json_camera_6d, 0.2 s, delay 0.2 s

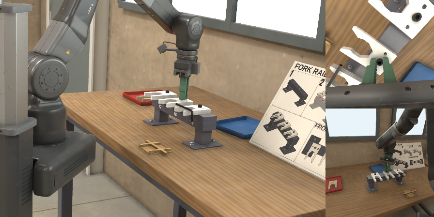R 67 -43 1773, -7 97 25, 32 -22 92, 12. Base. Camera 529, 6 -97 -25
{"arm": {"position": [0.067, -0.043, 1.773], "rotation": [-0.945, -0.145, 0.292, 0.318, -0.215, 0.923], "gripper": 0.012}, "base": [0.000, 0.000, 0.000]}

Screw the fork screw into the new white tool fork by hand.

{"arm": {"position": [0.067, -0.042, 1.773], "rotation": [-0.394, -0.257, 0.883, 0.917, -0.038, 0.398], "gripper": 0.000}, "base": [0.000, 0.000, 0.000]}
